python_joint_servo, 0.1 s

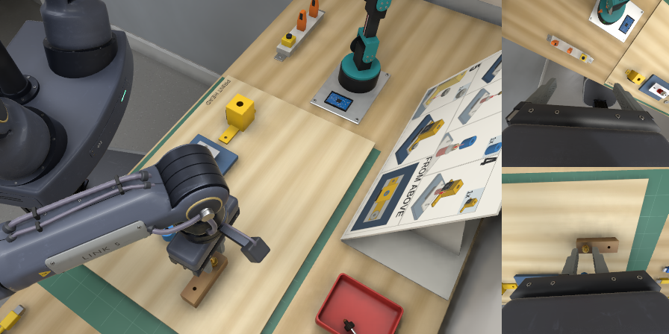R joints 55 58 81 94 -75 92 -126, 482 -302 825, 0 0 -100, -32 -95 0, 26. L joints -8 25 -2 68 -19 89 7, 512 252 1021, 0 0 -100, 0 -100 0, 110. Torso joints 404. Base. Camera 604 -531 1459, -12 53 -84, 98 19 -2
right.servo_j([0.954, 1.018, 1.411, 1.645, -1.309, 1.600, -2.197])
right.gripper.move(0.026)
left.servo_j([-0.137, 0.433, -0.036, 1.192, -0.333, 1.556, 0.115])
left.gripper.move(0.110)
torso.move(0.404)
base.move(0.000, 0.000, 0.000)

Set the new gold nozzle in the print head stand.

right.servo_j([0.961, 1.036, 1.388, 1.660, -1.331, 1.572, -2.192])
